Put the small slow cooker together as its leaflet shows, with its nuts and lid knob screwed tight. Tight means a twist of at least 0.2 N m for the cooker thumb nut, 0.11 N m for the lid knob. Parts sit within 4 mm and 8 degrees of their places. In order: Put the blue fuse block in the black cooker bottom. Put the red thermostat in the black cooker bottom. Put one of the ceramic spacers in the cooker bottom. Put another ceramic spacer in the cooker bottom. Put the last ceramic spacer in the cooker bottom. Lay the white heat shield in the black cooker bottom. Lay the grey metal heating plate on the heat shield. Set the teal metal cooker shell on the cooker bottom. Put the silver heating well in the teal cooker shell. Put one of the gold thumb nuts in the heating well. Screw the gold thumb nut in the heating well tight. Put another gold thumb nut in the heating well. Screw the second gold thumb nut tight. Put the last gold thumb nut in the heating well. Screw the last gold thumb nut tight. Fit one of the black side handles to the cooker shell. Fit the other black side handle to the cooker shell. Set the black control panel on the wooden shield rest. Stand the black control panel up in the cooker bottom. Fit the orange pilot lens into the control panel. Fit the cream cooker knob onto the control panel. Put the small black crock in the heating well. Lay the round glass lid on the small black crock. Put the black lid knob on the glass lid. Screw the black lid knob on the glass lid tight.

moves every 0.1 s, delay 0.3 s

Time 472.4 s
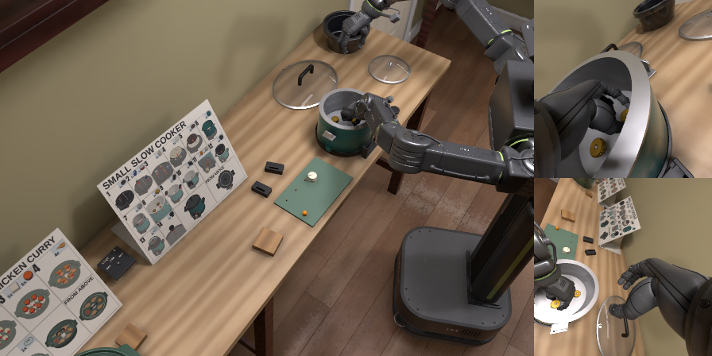C553 R557772580501600499405500468035t513515604i520563605m505563605r492534555l482533550e641750623 L565835563516598510562498421004t499472604i526448605m505463559r492466553l482466547e583765469

Lt514508500i487492500
Lt515506500i486495500
Lt510500500i491501500
Lt505492499i498509499
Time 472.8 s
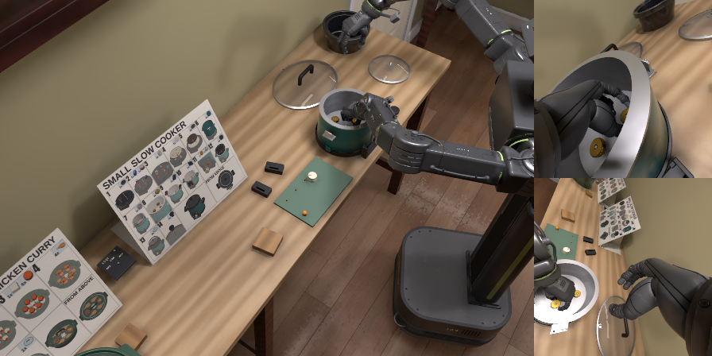C553 R557772580501600499405500468035t513515604i520563605m505563605r492534555l482533550e641750623 L565835563516598511562499421014t504479604i521442605m505463559r492466553l482466547e583765469

Lt502485497i502515497
Lt498485496i503515496
Li502514496
Lt497486496
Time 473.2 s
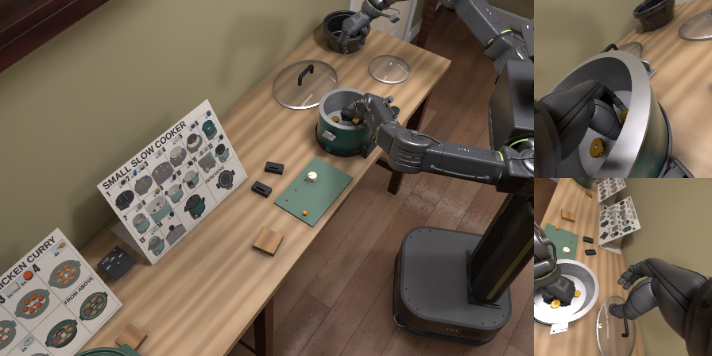C553 R557772580501600499405500468035t513515604i520563605m505563605r492534555l482533550e641750623 L565835563516598510562499421012t513478604i513444605m505463559r492466553l482466547e583765469

Li502514496
Lt497485496i503515495
Lt498484497i504515496
Lt498483497i503516495
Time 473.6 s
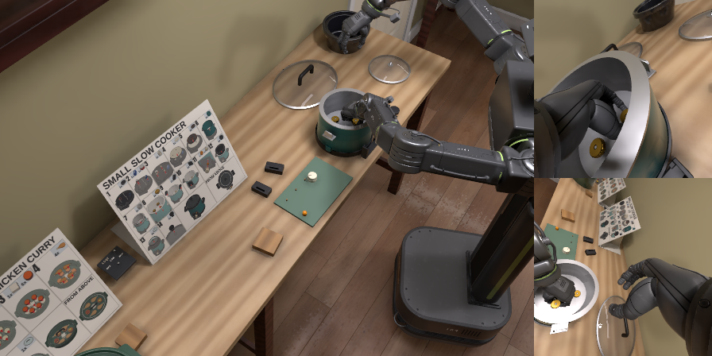C553 R557772580501600499405500468035t513515604i520563605m505563605r492534555l482533550e641750623 L565835563516598511562499421011t510477604i514445605m505463559r492466553l482466547e583765469

Lt499483497
Lt501483497i499516495
Lt495497500i503504500
Lt495500500i504502500
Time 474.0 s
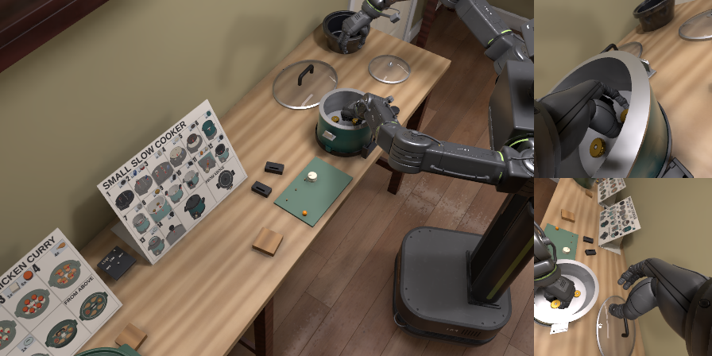C553 R557772580501600499405500468035t513515604i520563605m505563605r492534555l482533550e641750623 L565835563516598510562498421007t504474604i522446605m505463559r492466553l482466547e583765469

Lt494502500i504500499
Lt498504500i502498499
Lt504507500i496494500
Lt512508500i489492500
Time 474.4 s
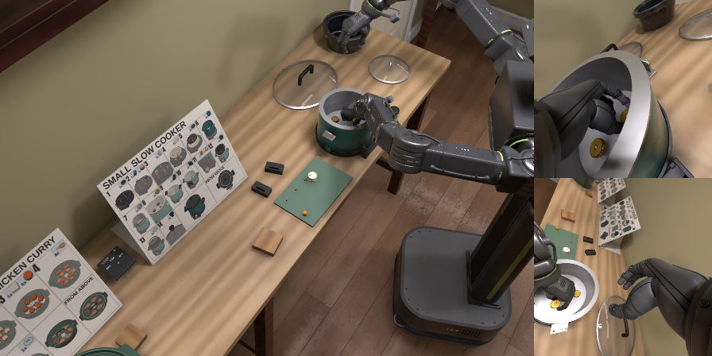C553 R557772580501600499405500468035t513515604i520563605m505563605r492534555l482533550e641750623 L565835563516598510562498421005t497473604i527448605m505463559r492466553l482466547e583765469

Lt515507500i485494500
Lt512502500i489499500
Lt507495499i496506499
Lt503487497i501513497
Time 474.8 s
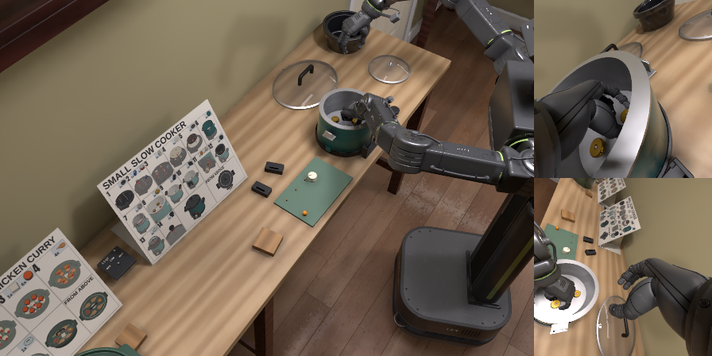C553 R557772580501600499405500468035t513515604i520563605m505563605r492534555l482533550e641750623 L565835563516598511562499421017t507481604i518440605m505463559r492466553l482466547e583765469

Lt501484496i502516496
Lt498486497
Lt497486497
Li503514496
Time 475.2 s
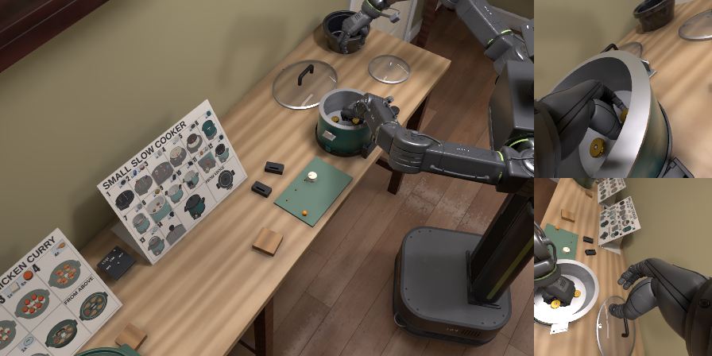C553 R557772580501600499405500468035t513515604i520563605m505563605r492534555l482533550e641750623 L565835563516598511562499421011t513478604i513445605m505463559r492466553l482466547e583765469

Lt497485496i504514496
Lt497484496i504515495
Lt497483496i503515495
Lt499483497i502516495
Lt500483497
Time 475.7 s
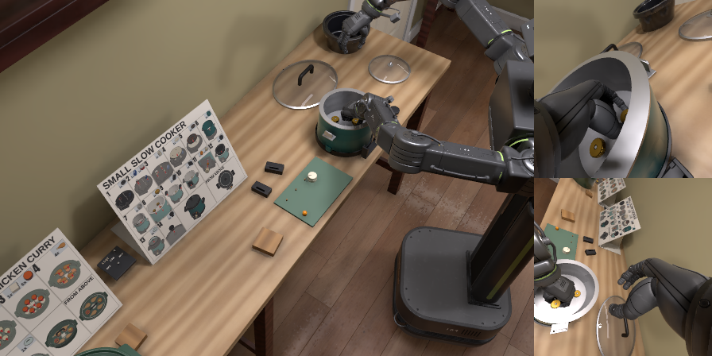C553 R557772580501600499405500468035t513515604i520563605m505563605r492534555l482533550e641750623 L565835563516598510562499421010t508477604i517445605m505463559r492466553l482466547e583765469

Li498516495
Lt496499500i503503500
Lt494502500i504500500
Lt495503500i504499499
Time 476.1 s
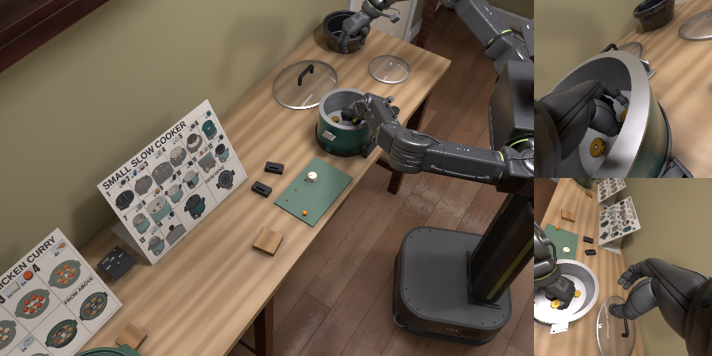C553 R557772580501600499405500468035t513515604i520563605m505563605r492534555l482533550e641750623 L565835563516598510562498421004t502472604i524448605m505463559r492466553l482466547e583765469

Lt501506500i499496499
Lt509508500i492493500
Lt515508500i486493500
Lt514505500i487495500
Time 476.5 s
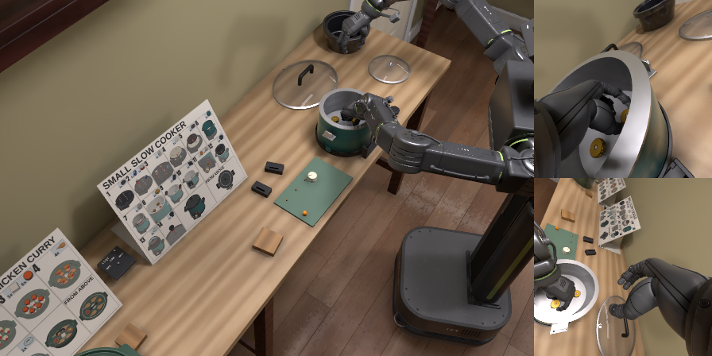C553 R557772580501600499405500468035t513515604i520563605m505563605r492534555l482533550e641750623 L565835563516598510562499421008t497475604i527447605m505463559r492466553l482466547e583765469

Lt509498499i493502499
Lt504490498i499510498
Lt501484497i501516497
Lt498486497i502514497
